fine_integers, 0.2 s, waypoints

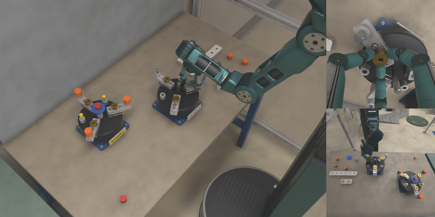R 456 -90 136, 0 0 -100, 21 98 0, 24, tips 0 -21 152, 17 10 152, -18 10 152. Camera 120 824 1221, 28 -53 -80, -88 -48 1
45588,-9045,13647,-3272,-31224,3,2430,0,-2052,15192,1735,1002,15223,-1801,1040,15188

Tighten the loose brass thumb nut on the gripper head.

45637,-9019,13693,-3279,-31225,2,2635,0,-2197,15193,1774,1017,15199,-1949,1139,15188
